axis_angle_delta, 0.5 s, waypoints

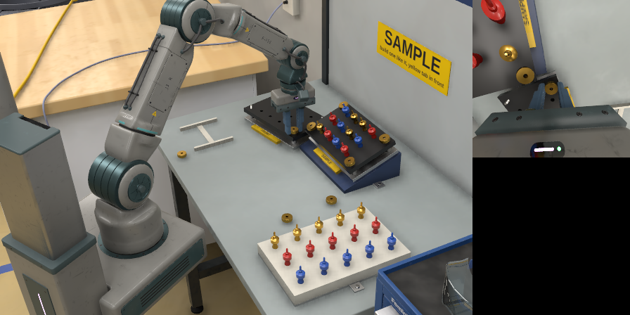R 604 -97 861, 0 0 -100, -83 55 0, 24. Base. Camera -668 -938 1782, 64 53 -55, 60 -80 -7

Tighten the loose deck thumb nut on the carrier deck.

position: 0.0 0.0 0.0; rotation: 0.01 0.00 -1.00 18.2; gripper: 0.0
base: 0.0 0.0 0.0
